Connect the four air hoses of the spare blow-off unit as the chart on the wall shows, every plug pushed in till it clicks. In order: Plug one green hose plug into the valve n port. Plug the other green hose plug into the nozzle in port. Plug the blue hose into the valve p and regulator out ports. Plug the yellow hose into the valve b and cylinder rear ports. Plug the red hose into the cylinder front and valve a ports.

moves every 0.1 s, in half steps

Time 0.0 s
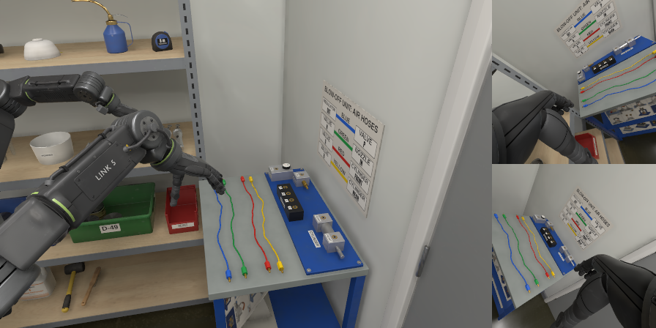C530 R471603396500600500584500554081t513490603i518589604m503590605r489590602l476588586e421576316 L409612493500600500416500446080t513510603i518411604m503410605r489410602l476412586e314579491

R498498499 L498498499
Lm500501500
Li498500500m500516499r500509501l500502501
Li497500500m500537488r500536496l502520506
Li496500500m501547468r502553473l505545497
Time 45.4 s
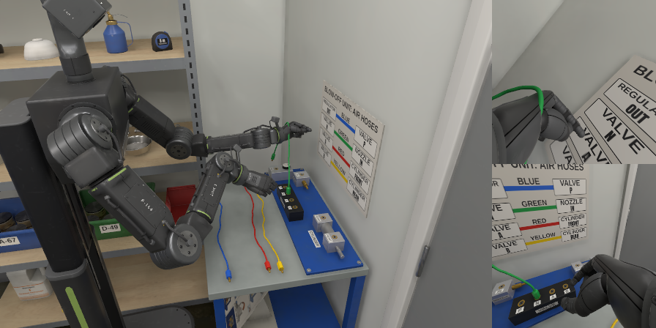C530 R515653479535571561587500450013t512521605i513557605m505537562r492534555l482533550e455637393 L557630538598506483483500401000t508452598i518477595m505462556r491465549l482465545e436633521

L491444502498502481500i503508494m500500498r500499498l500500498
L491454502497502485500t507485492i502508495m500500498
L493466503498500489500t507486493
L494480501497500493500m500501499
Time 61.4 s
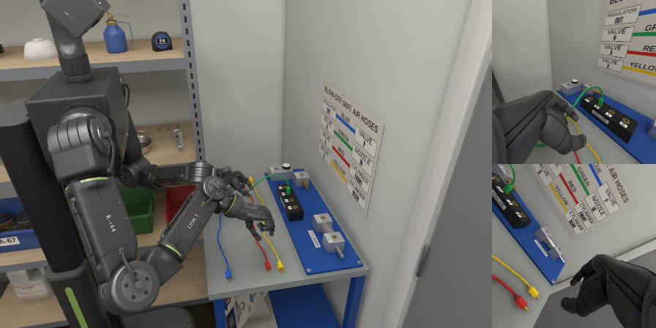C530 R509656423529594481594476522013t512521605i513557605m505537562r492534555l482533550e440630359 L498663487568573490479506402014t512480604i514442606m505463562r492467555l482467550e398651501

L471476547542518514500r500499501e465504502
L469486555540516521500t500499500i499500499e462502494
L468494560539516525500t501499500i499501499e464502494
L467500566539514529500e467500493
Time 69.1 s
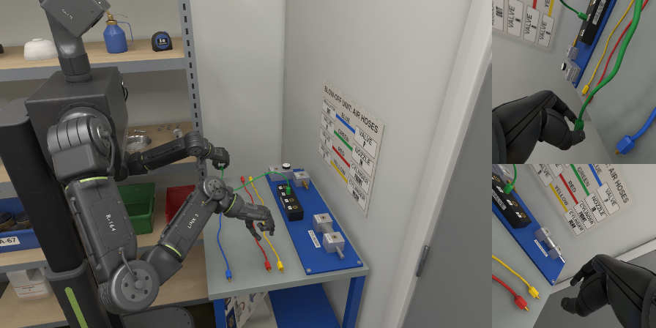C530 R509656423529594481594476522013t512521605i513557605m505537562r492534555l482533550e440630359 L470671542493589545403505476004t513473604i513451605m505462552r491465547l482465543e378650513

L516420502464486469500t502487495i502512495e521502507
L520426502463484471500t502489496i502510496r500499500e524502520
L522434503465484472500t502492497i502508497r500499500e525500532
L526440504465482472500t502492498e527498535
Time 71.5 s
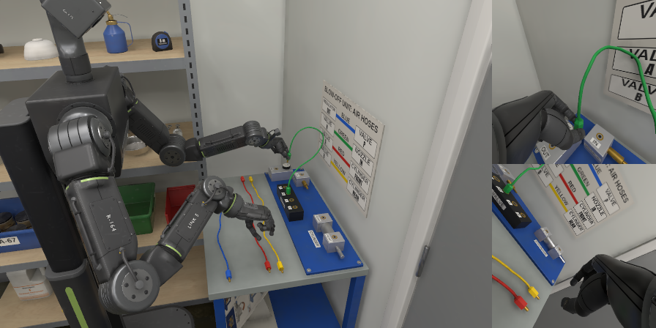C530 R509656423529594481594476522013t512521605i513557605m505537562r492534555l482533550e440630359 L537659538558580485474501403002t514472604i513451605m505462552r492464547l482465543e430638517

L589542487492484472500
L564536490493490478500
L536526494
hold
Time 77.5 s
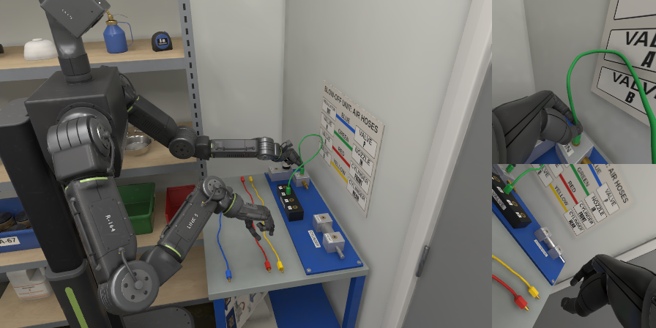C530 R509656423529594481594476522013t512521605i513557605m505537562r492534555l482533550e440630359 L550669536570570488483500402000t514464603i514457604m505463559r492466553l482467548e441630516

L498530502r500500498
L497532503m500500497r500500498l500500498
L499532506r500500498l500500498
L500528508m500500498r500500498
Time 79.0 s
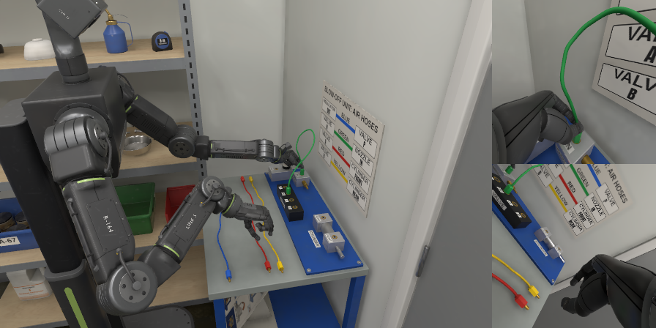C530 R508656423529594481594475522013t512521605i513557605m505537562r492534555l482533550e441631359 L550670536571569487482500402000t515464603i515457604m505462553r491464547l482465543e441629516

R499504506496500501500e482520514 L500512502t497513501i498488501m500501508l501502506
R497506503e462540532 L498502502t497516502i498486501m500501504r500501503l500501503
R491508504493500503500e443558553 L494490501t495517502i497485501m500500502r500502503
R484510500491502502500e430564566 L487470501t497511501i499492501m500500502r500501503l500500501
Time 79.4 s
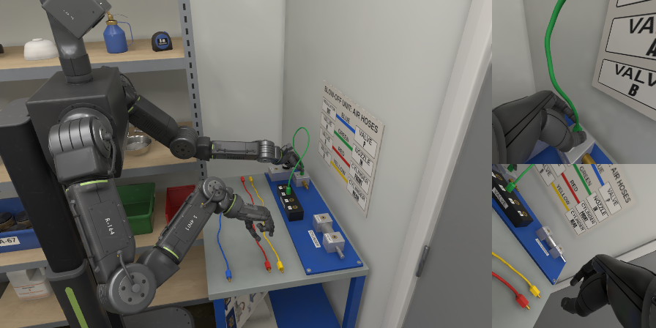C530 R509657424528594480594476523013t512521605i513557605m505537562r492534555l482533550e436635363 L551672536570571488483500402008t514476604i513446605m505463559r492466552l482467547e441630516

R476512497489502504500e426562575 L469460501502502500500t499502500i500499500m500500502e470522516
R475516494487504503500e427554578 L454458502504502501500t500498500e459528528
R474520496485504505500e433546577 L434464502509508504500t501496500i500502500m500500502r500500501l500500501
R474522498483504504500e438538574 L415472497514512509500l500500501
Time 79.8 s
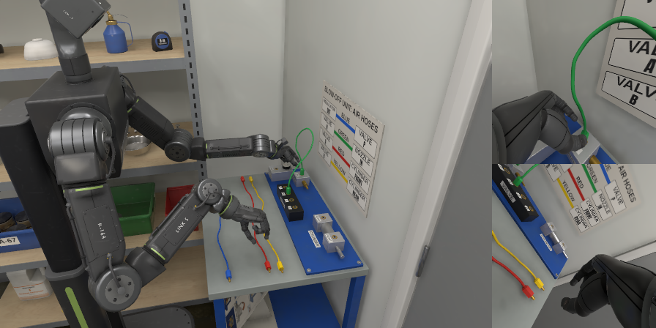C530 R505659423526593474595480523013t512521605i513557605m505537562r492534555l482533550e424644374 L545665537569571488482502402014t512480604i513442605m505463561r492467555l482467549e434635519

R474524498482504506500e446530568 L391480492522518513500
R472522498480504506500e451524561 L374486486529522519500i500501500l501500501
R470522497482502506500e455518553 L366490484532526520500
R470524497482502506500e459514546 L364492484534526522500
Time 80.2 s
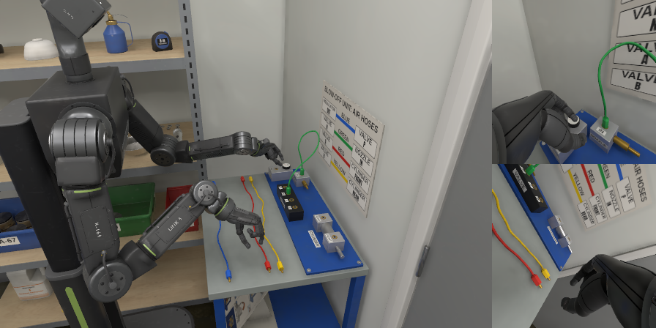C530 R502663422523591466596485523013t512521605i513557605m505537562r492534555l482533550e416649384 L529663535563577491473511404012t513478604i513443605m505463562r492467555l482467550e418643525

R472524498482502506500e464510541 L368496487535526524500
R472524498482504506500e467508538 L374498488535526526500
R474522498482504506500e470506534 L381502490535526526500e408512526
R472524498482502506500e470504532 L387502491535524526500e409514504
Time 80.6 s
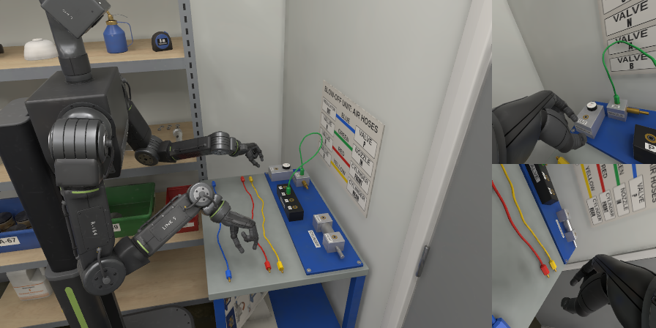C530 R497667421519588456597491523013t512521605i513557605m505537562r492534555l482533550e410650390 L506662533550587499456525414012t513478604i513443605m505463562r492467555l482467550e402646532

R472524498482502506500e471502528 L393504492537524529500e414516483
R472524496482502506500e471502526 L401506494537522529500e418514471
R472524496483504504500e474500525 L407510495536522531500e422512464
R474524496483504504500e474500523 L412512499537520529500e425510460
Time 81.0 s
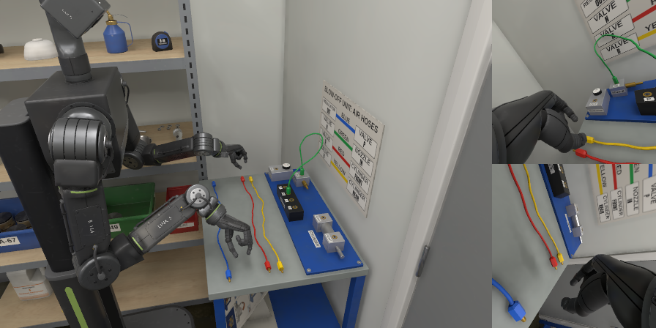C530 R493670421516584448597496522013t512521605i513557605m505537562r492534555l482533550e405650394 L492663532538592509443532424012t513478604i513443605m505463562r492467555l482467550e388648528

R474524498482502506500e474500523 L418514500539520527500e426506463
R472524498484502507500e477500521 L424518501539520527500e429502470
R472522498484502507500e477498519 L430520501539520527500e434498473
R472522496484502507500e477498519 L434522502537520527500e438496476
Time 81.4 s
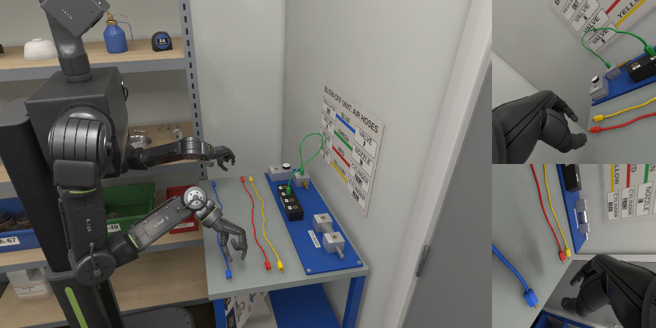C530 R489674420512579439598501521013t512521605i513557605m505537562r492534555l482533550e402650397 L477666533525593527428536441012t513478604i513443605m505463562r492467555l482467550e377649523

R474522496485502505500e477498521 L442524503537520527500e446494476
R478522497485502505500e476498523 L448526503536520531500e457496474
R480522498487502503500e478498524 L456528504534518532500e467498472
R482520498489502504500e480496524 L462528506533518534500e475498474
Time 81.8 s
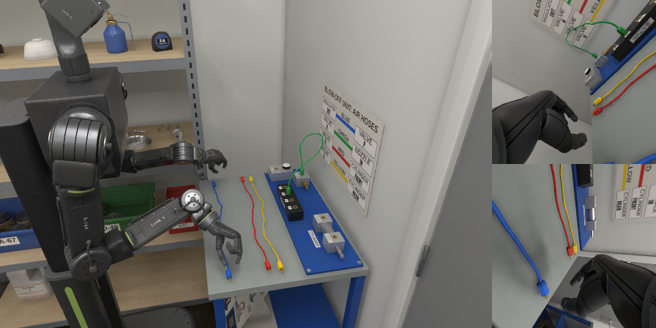C530 R485677419509574433598505520013t512521605i513557605m505537562r492534555l482533550e398650400 L469670534514589543417533456012t513478604i513443605m505463562r492467555l482467550e369648519

R486520499491502502500e480496524 L468528505531518536500e487498485
R490516498493502503500e483496523 L474528506529518537500e495500485
R492514498e488498518 L480528506524516540500e505504485
R494510499 L486528507521516542500e514506491
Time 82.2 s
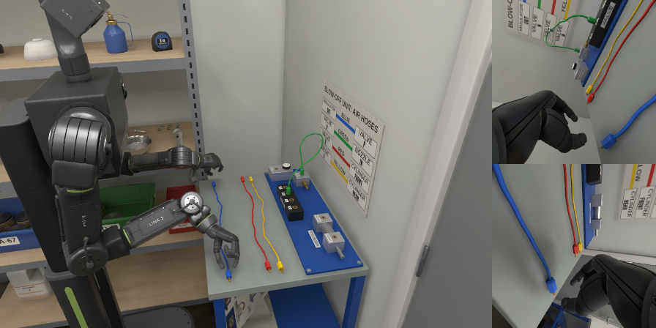C530 R483680419508571430598508518013t512521605i513557605m505537562r492534555l482533550e395649404 L464674535501583556407521469012t513478604i513443605m505463562r492467555l482467550e368648516

R496508499 L490528508521516544500
R498506500 L492526506519516543500
R498504500 L492528506518514539500e521504497
L492526506515512532500e515506481
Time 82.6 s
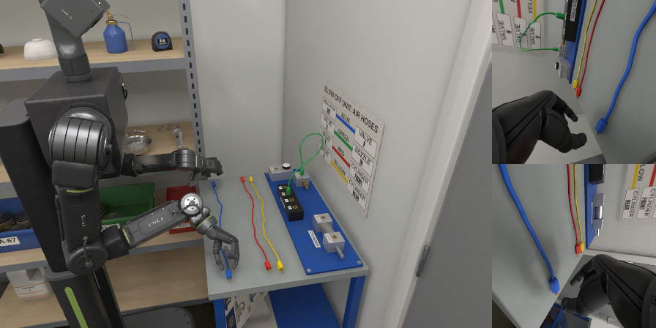C530 R483681419507571430598508518013t512521605i513557605m505537562r492534555l482533550e394649404 L462678537487575565402502479012t513478604i513443605m505463562r492467555l482467550e371649517

L495524503509508523500e509504479
L496520501505506513500e505502487
R498500498
hold
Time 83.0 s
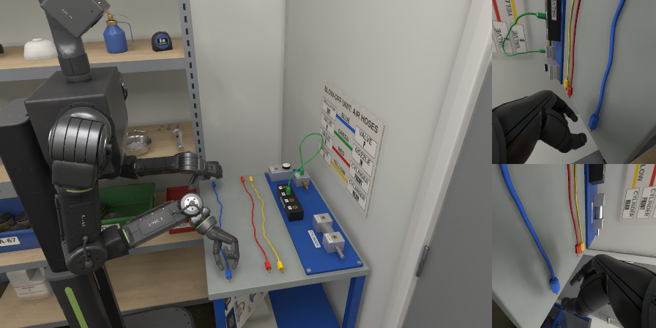C530 R483682419507571430598508518013t512521605i513557605m505537562r492534555l482533550e394649404 L461682538482571568402493482012t513478604i513443605m505463562r492467555l482467550e372649514

hold
L498500500
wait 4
R500500498
L500498498
hold
hold
hold
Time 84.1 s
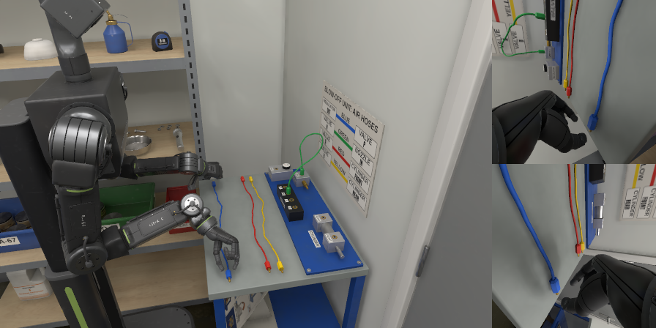C530 R483682419507571430598508518013t512521605i513557605m505537562r492534555l482533550e395649404 L461682538482571568402492483012t513478604i513443605m505463562r492467555l482467550e372649514

R498510502 L498510498502500500500
R497520503 L498520498502502500500
R497530503500498500500 L498530498
R498532502 L498534498
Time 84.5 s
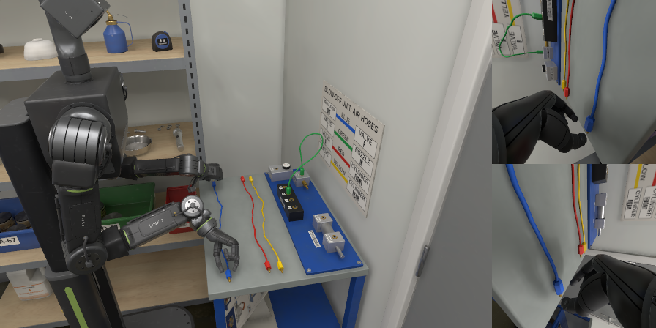C530 R483684419507571430598508518013t512521605i513557605m505537562r492534555l482533550e395649404 L461684537483570569402492483012t513478604i513443605m505463562r492467555l482467550e372649514

R498530500 L500530498
R498526500t500503500i500497500 L500526498t500498500i500502500
R498518500500500500500t500506500i500495500 L500516500t500495500i500504500
Ri500495500 L498510500i500504500
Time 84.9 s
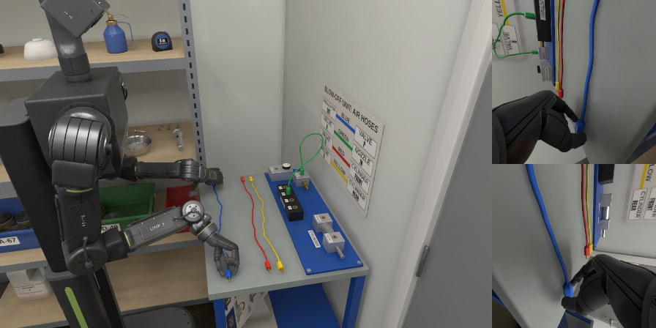C530 R483689419508570429598508519009t513524605i513555606m505536562r492534555l482533550e395649404 L461689537483570569402492483009t513476604i513445605m505463562r492467555l482467550e373649514

R498506500t500505500i500494500 L498504500t500496500i500504500
R498504500t500505500i501494500 Lt500496500i501505500
Rt500501500i501496500 L498504500500500502500t500496500
Rt501509497i502489496m500500499r500500499 Lt500499499i500503499
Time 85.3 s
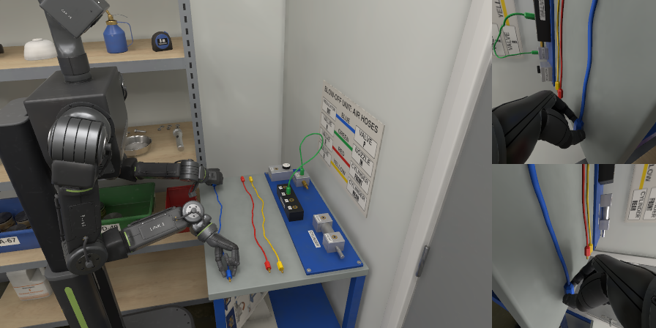C530 R483689420508570429598507519005t512527605i513553607m505537562r492534555l482533550e395649404 L461689537483570569402493484005t513473605i513446606m505463562r492467555l482467550e373649514

Rt502517493i503481492m500500497r500500498l500500498 Lt501491497i502510497m500500499r500499499l500500499
Rt503522490i505476489r500500497l501500498 Lt502483494i503518493m500500497r500500498l500500498
Ri504478490m500500497 Lt502479491i504523490r500500497
Rm500500497r500500498l501500498 Lt502481492m500500497l501500498
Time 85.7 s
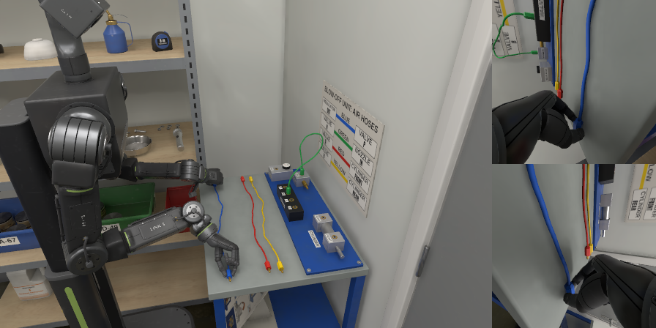C530 R483689419508570429598507519002t513529604i513551605m505537559r492534553l483533548e395649404 L462689537483570569402492484002t513470604i513448605m506463560r492467553l482467548e373649514

Rr500500498 Lt502481492m500500497r500500498l501500498
R498502500504500501500t502521492i504478490m500500497r500500498l500500498 L497504497497500497500r500500498
R498502500511502498500 L497504497491500494500m500500497r500500498l500500498
R498496502522502495500m500500498r500500498l500500498 L496500499483498486500r500500498l500500498
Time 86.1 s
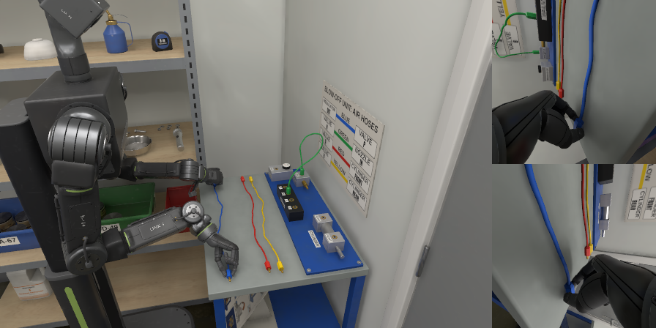C530 R483689420508571431598507519002t513529604i513550605m505537556r492533551l483533546e395649404 L462689537484571568402494483001t513470604i516449605m506463557r492467551l483467546e372649514

R495492503531504491500m500500498r500500498 L496496501476496480500
R495486505538506486500 L496490501471494475500t503481492i501521491m500500498r500499498l500499498
R497480505542508485500t502518493i503482493m500501498r499501498l500501499 L495486503468492470500
R496474509545510483500t502512496i502488496e480492471 L495478503466490470500t503484494i500518493m500500498r500499498
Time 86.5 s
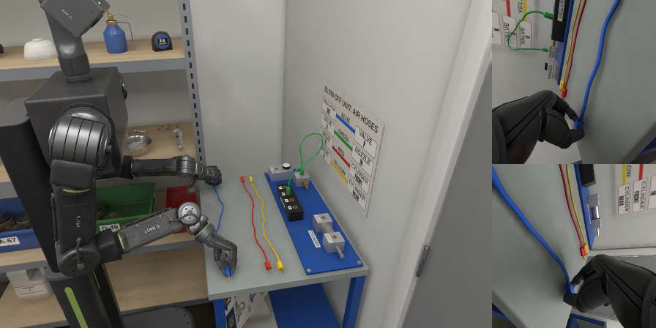C530 R482688421511582444599498516002t513529604i513550605m505537554r492534548l482533544e391648402 L461688537492581557402504481001t513470604i515449605m506463554r492466549l482466544e368648515

R497470512547512484500t501510497i501490497l500501499e491494459 L497474503464490469500t502490497i500511496m500499498l500499499
R504468517547514484500i502490497r500501499l500501499e507498450 L501470504466488470500t502492497i501509497r500499499
R516466520548516486500e517502459 L509468506466486470500t500492497
R531464525546516486500r500501500e536506467 L523468507466484470500
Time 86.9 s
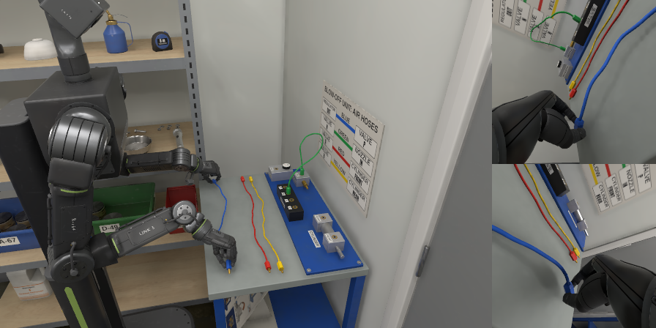C530 R483683424515593466599486507004t513528604i513551606m505538553r492535547l482535543e391648395 L462684537503591541405516473003t515472604i513449605m506462552r492465547l482465543e363647515

R546462531546518488500e544510485 L537468510465484472500r499499499e515502516
R561460536546518488500e557512501 L553466512465482472500e533506526
R573460541546520488500e568514509 L566464515467480472500e547510527
R577458548545522490500t501512496i501488496r500501499e570514526 L574462517467480474500
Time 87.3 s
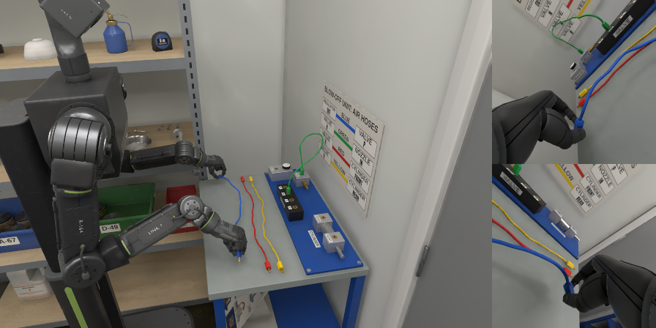C530 R492677430519597488598480493004t513528604i514551606m505538553r492535547l482535543e399649394 L469679539515596524412524460003t515472604i513449605m506462552r491464547l482465543e367647518

R580456555545522490500t502514495i502486495e569512546 L580460516467478474500e570512518
R580452565545524492500t502516494i503484494 L584460517465478476500r500499500e575510521
R577452577545524492500t502518493i503482493e570506571 L586458517465476476500t499489497i501510497e581508514
R570454590543526493500t501520492i503480491e577500567 L586456517466476478500t500487496i502512496e584506511
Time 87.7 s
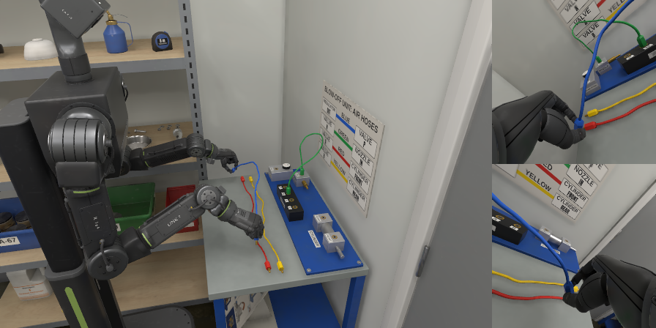C530 R503671439523597507595480477003t514529604i514551606m505538553r492536547l482535543e410651403 L481674541525596511420527447003t515472604i513449605m506462552r491464547l482465543e379649521

R566458599542524495500t502522491i504478490e587494552 L584456517466474478500t500485495i502514495e583502515
R558464607540524495500e593490542 L583458515466474480500t501483494i503516494e582498518
R552470614538524496500i504479491e597484534 L581460514466474480500t500486495i502514495e581492522
R547478619536522496500e599478533 L583464515465472482500t500484494i503516494e582490518
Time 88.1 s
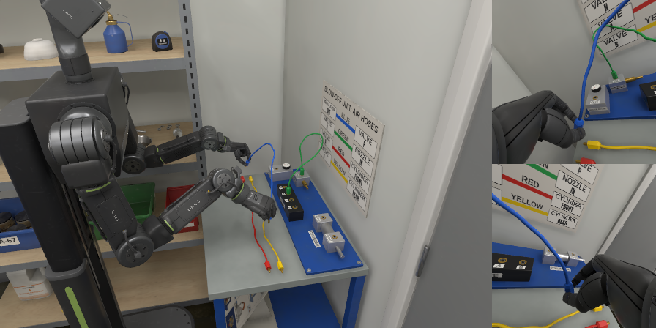C530 R515665458528592527590485458003t514529604i513550605m505538553r492536547l482535543e424650411 L497667544537593495433523430002t514471604i513449605m506462552r491464547l482465543e392649524

R546484623534522495500e601472535 L585470515465472482500t501482493i503518493e583484521
R547492627532520493500e602464539 L587478514467472482500t501480491i504520491e583482515
R549498628530518493500e600456547 L587486514468472480500e578480516
R544502631530516493500e596448555 L579494512468474478500e569482503
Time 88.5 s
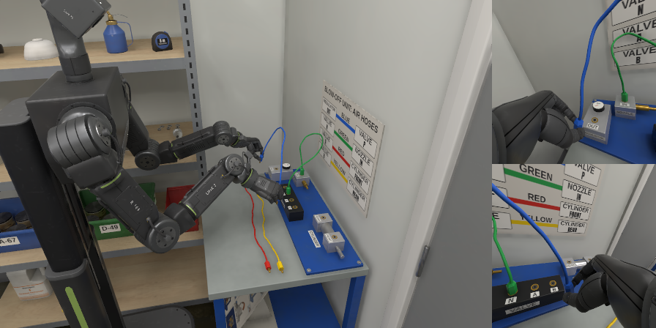C530 R523663479534586539584491446003t514529604i513550605m505538553r492536547l482535543e439645418 L511663546547587485446514417002t514470604i513449605m506462552r491464547l482465543e405647527

R540506632530516493500e590438565 L570500510468474478500e555484500
R534508633529516490500e581430576 L556506508470476477500e541488499
R531510628529514490500e571422586 L542510505472478477500e530490503
R524512610525512491500e555424584 L530514503478482481500e518492504
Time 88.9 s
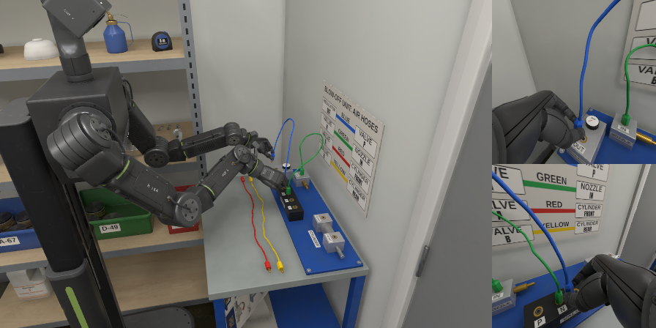C530 R529664501542577548578497438003t514529604i513550605m505538553r492536547l482535543e453635429 L522664548559577478460505409002t514470604i513449605m506462552r491464547l482465543e412645527

R518512586520508494500e538430576 L520514502483486484500e514494503
R510510554511506496500e525450553 L510514500488490489500t499487495i502514495e508496502
R504508526507502497500i504478490e516468530 L504508499t498492498i501509498e506498501
L501504496
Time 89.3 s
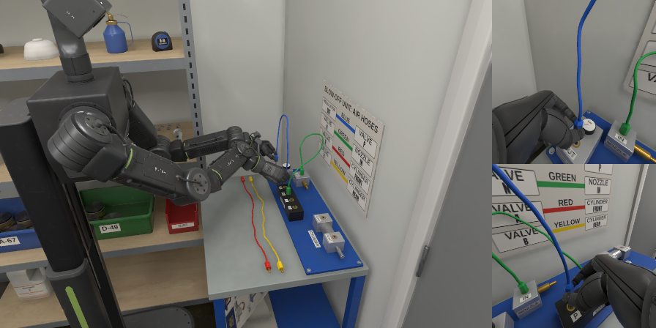C530 R532666513546571553575500434003t514529604i513550605m505538553r492536547l482535543e457626439 L525666548566571476466500406003t514471604i513449605m506462552r491464547l482465543e413644527

Rt501519493i503481492
Rt500512496i501487496 Lt500491497
Rt500510497i498489496
Rt504510497
